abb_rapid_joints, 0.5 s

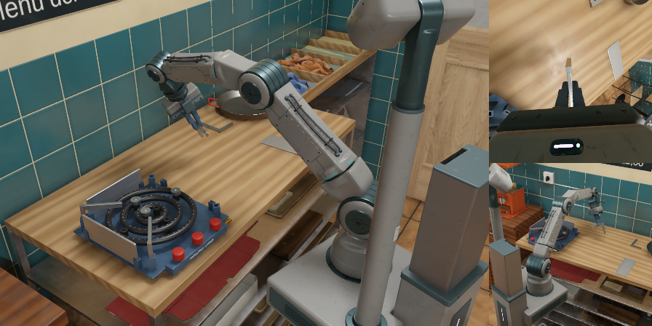R joints -19 43 -10 60 -16 87 24, 659 57 155, -8 -42 -90, -18 -89 43, 7. Torso joints 455. Base. Camera -450 825 845, 64 -56 -53, -65 -76 0
MoveAbsJ [-18.8,43.1,-10.2,60.0,-16.5,87.4,24.2], vmax, fine, tool0;
g_MoveTo 7.2;
Set_torso [455.0];
Set_base [0.0,0.0,0.0];

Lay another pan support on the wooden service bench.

MoveAbsJ [-18.2,46.5,-19.5,72.0,-41.0,65.4,15.0], vmax, fine, tool0;
g_MoveTo 0.1;
